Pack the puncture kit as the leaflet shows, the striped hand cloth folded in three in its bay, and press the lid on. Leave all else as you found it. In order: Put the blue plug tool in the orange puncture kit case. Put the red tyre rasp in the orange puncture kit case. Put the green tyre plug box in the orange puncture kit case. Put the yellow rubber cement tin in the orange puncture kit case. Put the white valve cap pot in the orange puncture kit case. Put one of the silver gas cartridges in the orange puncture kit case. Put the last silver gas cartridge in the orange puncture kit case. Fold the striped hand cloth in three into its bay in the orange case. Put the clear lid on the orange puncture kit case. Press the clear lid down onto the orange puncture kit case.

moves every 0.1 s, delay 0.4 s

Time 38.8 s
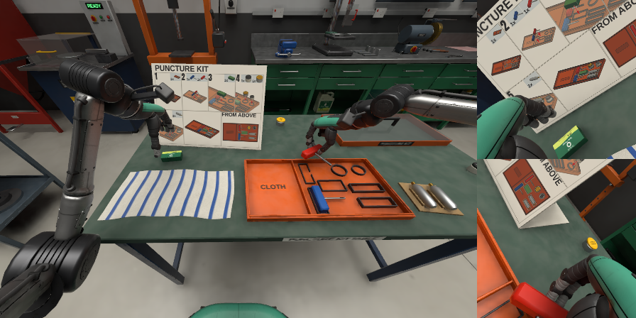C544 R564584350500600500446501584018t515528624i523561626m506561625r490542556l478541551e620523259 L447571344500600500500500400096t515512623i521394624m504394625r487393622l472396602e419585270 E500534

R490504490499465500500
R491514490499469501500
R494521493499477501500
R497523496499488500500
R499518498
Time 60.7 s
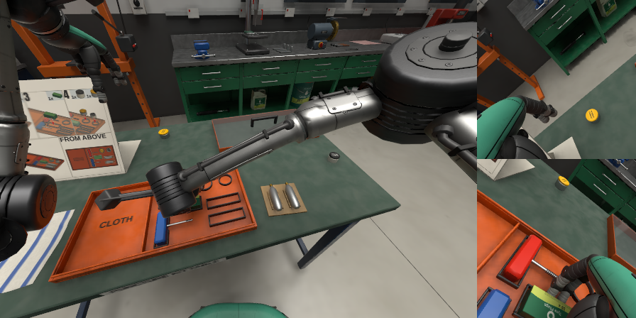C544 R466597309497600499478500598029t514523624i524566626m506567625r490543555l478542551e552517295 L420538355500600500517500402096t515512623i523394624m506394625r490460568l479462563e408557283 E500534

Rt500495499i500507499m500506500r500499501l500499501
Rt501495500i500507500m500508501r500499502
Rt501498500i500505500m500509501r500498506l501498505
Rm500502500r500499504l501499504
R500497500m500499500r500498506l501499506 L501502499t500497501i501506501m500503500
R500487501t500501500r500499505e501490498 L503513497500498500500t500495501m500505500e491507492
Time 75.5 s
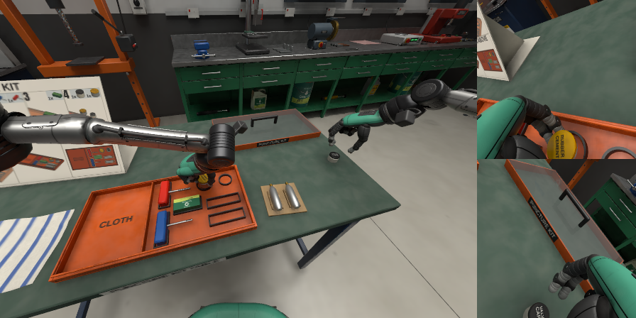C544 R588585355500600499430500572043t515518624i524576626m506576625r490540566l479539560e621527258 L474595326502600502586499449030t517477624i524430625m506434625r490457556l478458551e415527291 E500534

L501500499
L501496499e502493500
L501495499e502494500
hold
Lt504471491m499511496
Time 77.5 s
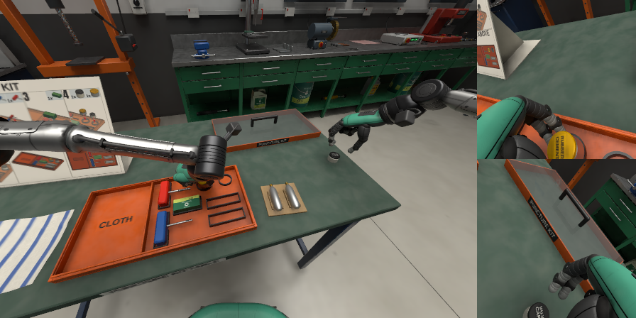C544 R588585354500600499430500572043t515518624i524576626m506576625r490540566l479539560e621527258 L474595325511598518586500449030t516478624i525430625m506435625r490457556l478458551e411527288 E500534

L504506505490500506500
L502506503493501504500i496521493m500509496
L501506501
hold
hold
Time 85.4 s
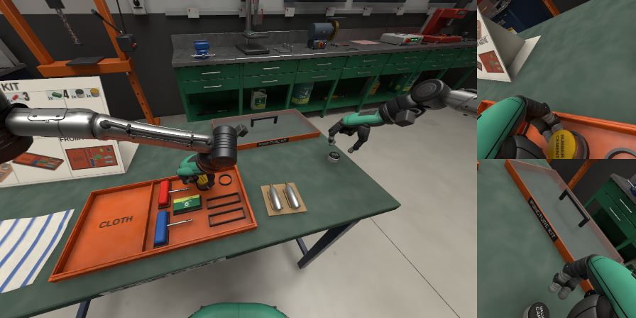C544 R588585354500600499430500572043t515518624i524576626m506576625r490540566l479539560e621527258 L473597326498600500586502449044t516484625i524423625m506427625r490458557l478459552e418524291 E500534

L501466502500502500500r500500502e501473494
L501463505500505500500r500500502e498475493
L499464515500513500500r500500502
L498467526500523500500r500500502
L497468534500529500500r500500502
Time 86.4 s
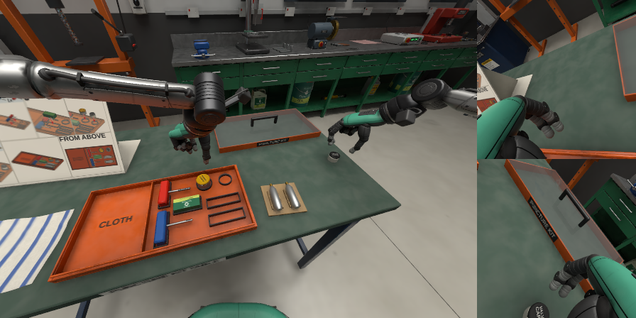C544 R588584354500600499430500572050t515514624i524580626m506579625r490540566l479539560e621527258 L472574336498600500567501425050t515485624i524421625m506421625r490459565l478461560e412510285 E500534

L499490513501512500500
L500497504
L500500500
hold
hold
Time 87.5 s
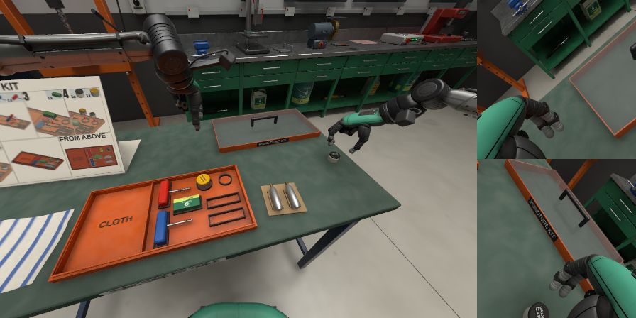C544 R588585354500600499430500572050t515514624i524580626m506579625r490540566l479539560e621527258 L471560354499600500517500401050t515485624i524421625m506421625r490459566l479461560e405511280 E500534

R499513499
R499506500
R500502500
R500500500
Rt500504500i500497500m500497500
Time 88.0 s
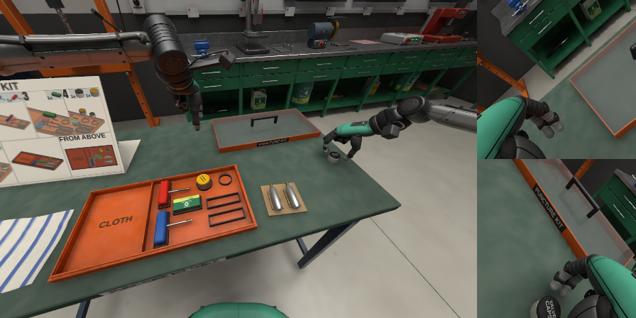C544 R588595356500600499430501571050t515514624i524580626m506579625r490540566l479539560e620530260 L471561354499600500517500401050t515485624i524421625m506421625r490459566l479461560e405511280 E500534

Rt500506500i500495500m500495500
Ri500494500m500495500
Rt500505500i500494500m500495500
Rt500504500i500493500m500495500
Rt500504500i500493500m500495500
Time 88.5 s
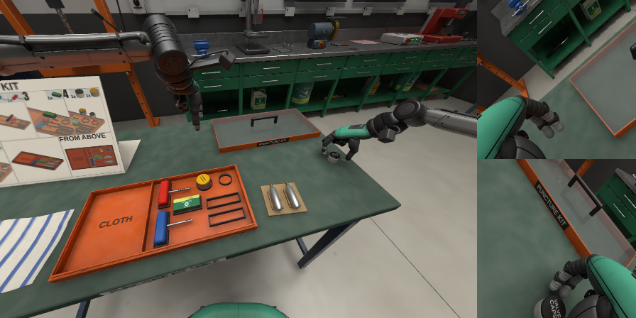C544 R588597356500600499430501571047t515516624i524578626m506577625r490540566l479539560e620531260 L471560354499600500517500401050t515485624i524421625m506421625r490459566l479461560e405512280 E500534

Rt500504500i500493500m500495500
Rt500504500i500493500m500495500
Rt500499500i500499499m500495500
Rt501506499i499495499m500497499
Rt502519495i498490497m500494497r500500498l500500498
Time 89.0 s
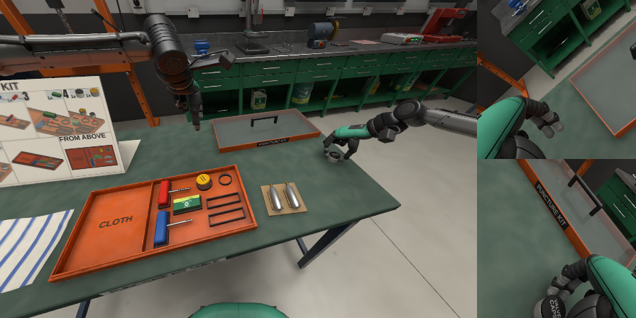C544 R588597356500600499430501571031t515523624i524568626m506569625r490540566l479539560e620531260 L471560354499600500517500401050t515485624i524421625m506421625r490459566l479461560e405512280 E500534

Rt503529491i498486496m500490495r500500497l501500497
Ri498486495
R500498500i498485495m500489496r500500497l501501497
R500490500r500500497
R501482500l500500498
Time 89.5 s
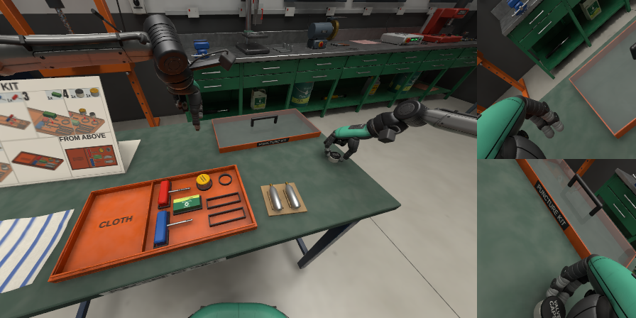C544 R588597356500600499430501571027t515524624i524565626m506566625r490540565l478539559e620531260 L471560354499600500517500401050t515485624i524421625m506421625r490459566l479461560e405512280 E500534

R502477499r500500497l500500498
R502475499e501492497
R501475499r500501497l500501498e500489499
R499478499e500492498
R499487499
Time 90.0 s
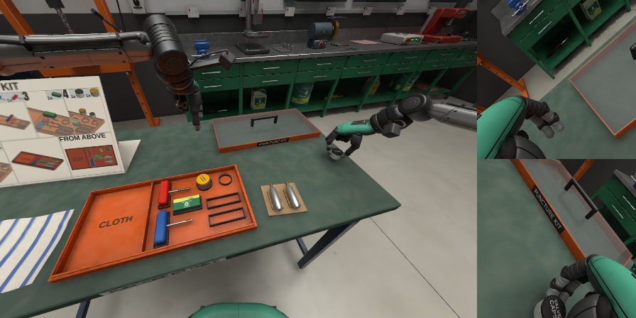C544 R589592356500600499430501572026t515525624i525565626m506566625r490540560l479540555e620530260 L471560354499600500517500401050t515485624i524421625m506421625r490459566l479461560e405512280 E500534

Rr499501499l500501498
hold
hold
R482500496500498500500r500502499
R463500491500497500500
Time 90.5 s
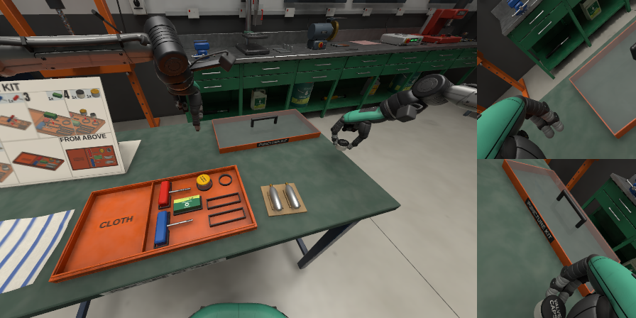C544 R589583356500600499430501572026t515525624i525565626m506566625r490541557l479541552e621527259 L471561355499600500517500401050t515485624i524421625m506421625r490459566l479461560e405512281 E500534

R448499488500496500500
R440498486500496501500e496492506
R437499484500495501500e493490510
R438500483500495500500t503527491i497484495m499488495e492491511
R438499484500495500500t503528491m499487495e488491516
R437499485500495501500e484489521
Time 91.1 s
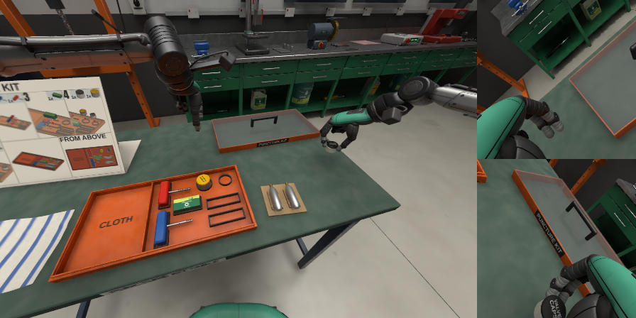C544 R576583353501600499427501569026t515525624i525565626m506566625r490543556l478542551e620527259 L471561355499600500517500401050t515485624i524421625m506421625r490459566l479461560e405512281 E500534

R437500485500495501500
R439502484500495500500
R439499484501495501500t503530490i497483495e474489524
R439499484501495501500e470485524
R439498483500496501500
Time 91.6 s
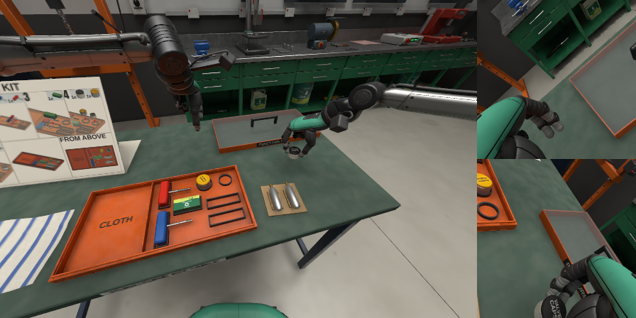C544 R542582344500600499422500562026t515525624i524565626m506566625r490543556l478542551e614521267 L471561355499600500517500401050t515485624i524421625m506421625r490459566l479461560e405512280 E500534

R440499483500496500500
R447507485500496500500
R457515489500496501500e468499518
R475521495
R491522498
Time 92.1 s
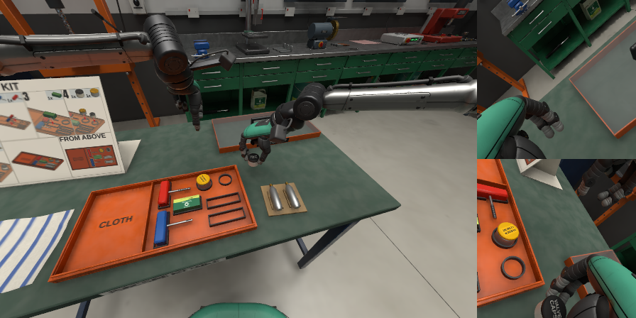C544 R509582336500600500416500555026t515525624i524565626m505566625r490543556l478542551e599514280 L471560354499600500517500401050t515485624i524421625m506421625r490459566l479461560e405511280 E500534

R500514500
R501505500
hold
hold
R500502501496500503500
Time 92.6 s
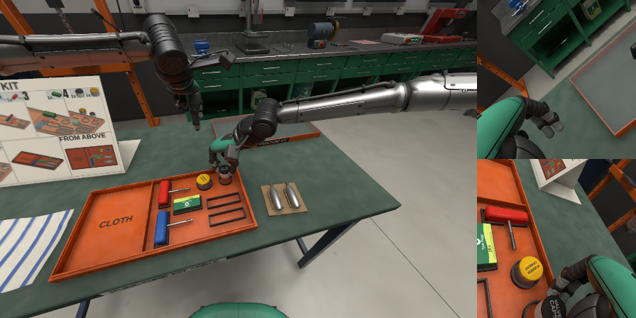C544 R490590331500600499414500550026t515525624i524565626m505566625r490543556l478542551e586515289 L471561354499600500517500401050t515485624i524421625m506421625r490459566l479461560e405511280 E500534

R501505502491500506500
R502506503489500506500
R502505503490500506500
R501503501
R500502500
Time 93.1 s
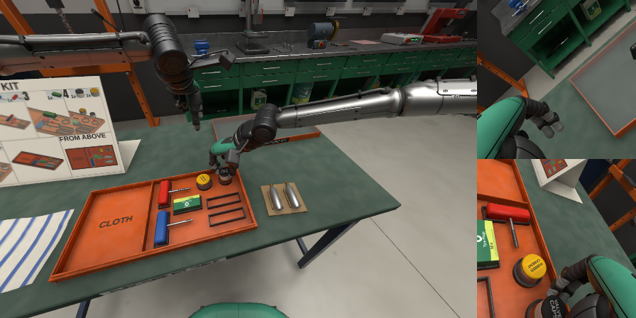C544 R490592331498600497414500551026t515525624i524565626m505566625r490543556l478542551e586516289 L471560354499600500517500401050t515485624i524421625m506421625r490459566l479461560e405511280 E500534

R500500501500500500500
R501500503
hold
R501500501501500499500
R500502499505500497500
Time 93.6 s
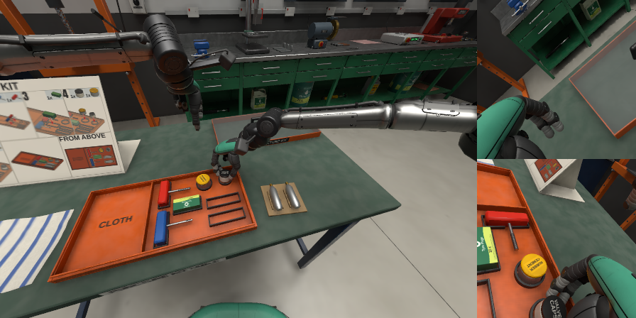C544 R490594331490598484414499551026t515525624i524565626m505566625r490543556l478542551e588524290 L471560354499600500517500401050t515485624i524421625m506421625r490459566l479461560e405511280 E500534

R499504497509500495500e492480500
R497505496511500494500e489476500
R496504496510500494500
R497503497506500496500
hold
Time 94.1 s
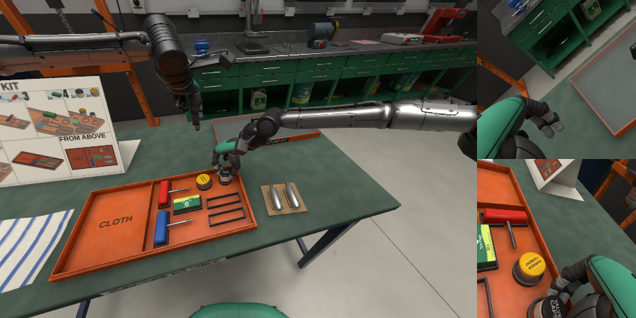C544 R491595332492599487414500550026t515525624i524565626m505566625r490543556l478542551e588524290 L471560354499600500517500401050t515485624i524421625m506421625r490459566l479461560e405512280 E500534

hold
R500502499500500500500
hold
hold
Rt501523493i498487495m500490496
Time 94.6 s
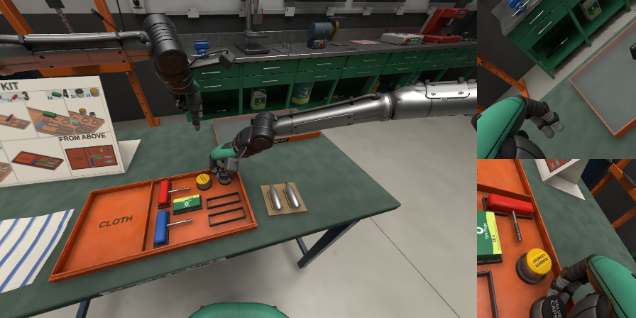C544 R490596331499600500414499551025t515525624i524565626m505565625r490543556l478542551e583515290 L471560354499600500517500401050t515485624i524421625m506421625r490459566l479461560e405511281 E500534

Rt500508499i499495499m500497499
Rt500499500i500501500m500501500
Ri500502500m500501500
Rt501499500i500502500m500502500
Rt501498500i500502500m500502500
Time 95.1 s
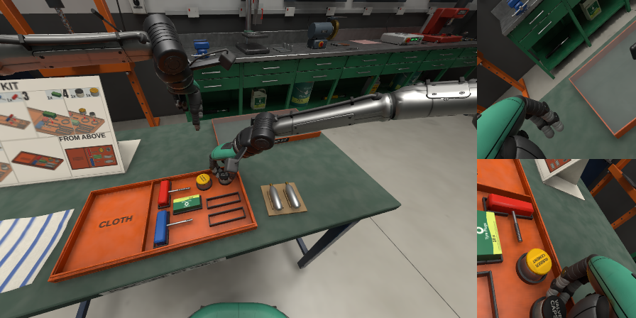C544 R490596331499600501414499551026t514525624i524565626m505566625r490543556l478542551e584515290 L471560354499600500517500401050t515485624i524421625m506421625r490459566l479461560e405511280 E500534

Rt500495500i500506500m500506500r500499501l500499501
R500500500t500493500i500509500m501511500r500500503
Rt500496500i500507499m501512500r500498506l500499504
Rt501499500m501511501r500499503
Rm500509501r500498506l501499506
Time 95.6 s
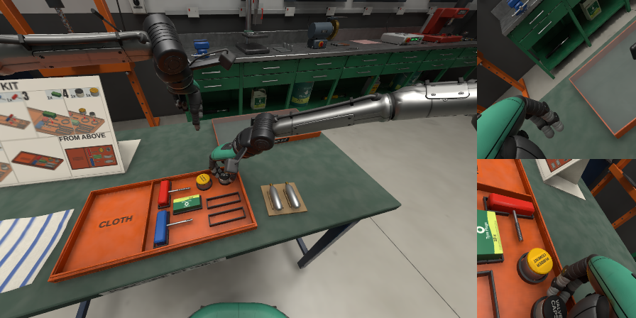C544 R490597331499600501414499551032t515521624i524568626m505568625r490543556l478542551e583515290 L471560354499600500517500401050t515485624i524421625m506421625r490459566l479461560e405511280 E500534

Rm500506501r500499505
R500499501t500501500l500500503
R501487501i500499500l500500502
R501474502r500500501
R500467501m500498500
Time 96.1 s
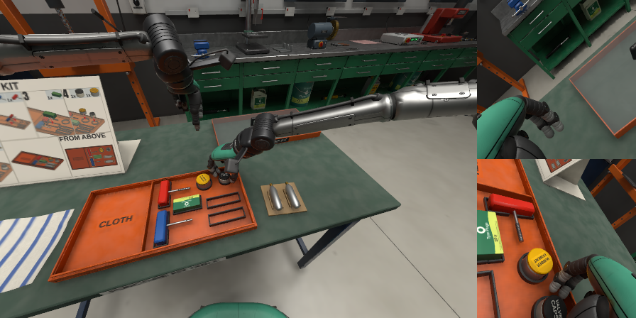C544 R490596331499600501414499551044t515517624i524576625m507576625r490541563l478540557e584515290 L471560354499600500517500401050t515485624i524421625m506421625r490459566l479461560e405511281 E500534

R499468499m500495500e504488494
R499479499m500495500e501490496
hold
Rm500498500
hold
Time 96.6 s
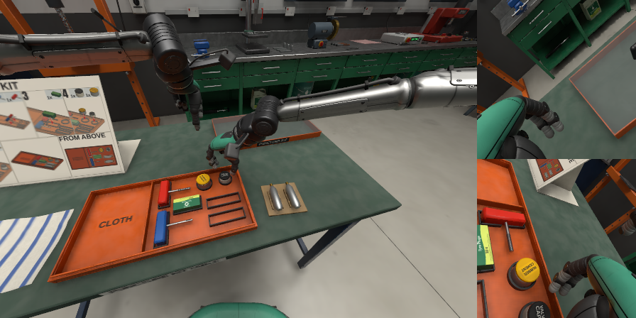C544 R490586331499600501414499551045t515518624i524575625m507580625r490540566l478539559e586513288 L471560354499600500517500401050t515485624i524421625m506421625r490459566l479461560e405511280 E500534

hold
hold
Rt500499500i500502501
Rt499493501i498509502m499490495
Rt499482501i495520501m498477480
Rt500475499i493524498m499471461
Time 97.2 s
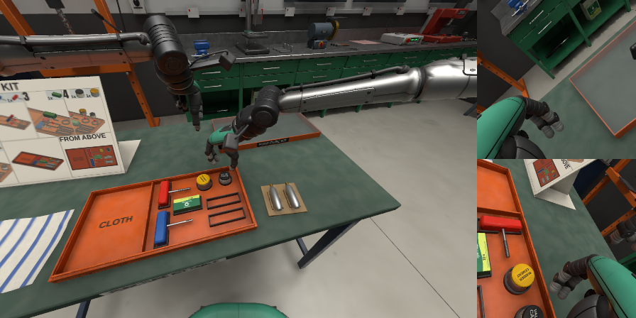C544 R490583331499600500414499551043t515518624i524575625m506576625r490540566l478539559e586510287 L471561354499600500517500401050t515485624i524421625m506421625r490459566l479461560e405512280 E500534

Rt501477498i494520497m501480457
Ri496511497m501491475
Rm501498491
Rm500500496
hold
hold
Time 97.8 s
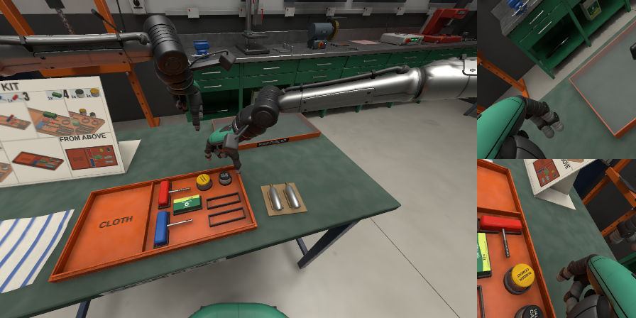C544 R490583331499600500414499551065t515493624i517601625m505545587r490540566l478539559e586510287 L471561354499600500517500401050t515485624i524421625m506421625r490459566l479461560e405512280 E500534

R503500499500499500500t500504501i500495502
R514501495500495500500t500505501
R528502491500490499500t500506501i500492501
R542504487500484499500t500507501
R550505484500480500500t499508500i499495500
